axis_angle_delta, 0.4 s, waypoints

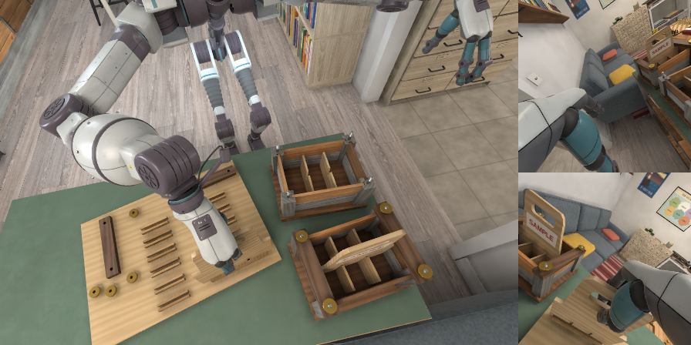R 926 -218 948, 0 0 -100, 100 10 0, 3, tips 22 43 153, 35 67 156, 10 67 154. L 680 498 1045, 0 1 -100, -100 -1 0, 119, tips 21 14 152, 30 -130 154, 6 -130 154. Camera 1088 -155 1523, -49 11 -86, 34 94 -7

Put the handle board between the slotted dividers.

right position: 0.0 0.0 4.2; rotation: -0.58 0.47 0.66 0.2; gripper: 0.0; thumb: 0.3 2.7 -1.1; index: -0.5 -1.6 -0.7; middle: -0.2 -1.2 -0.6
left position: -0.1 0.0 0.0
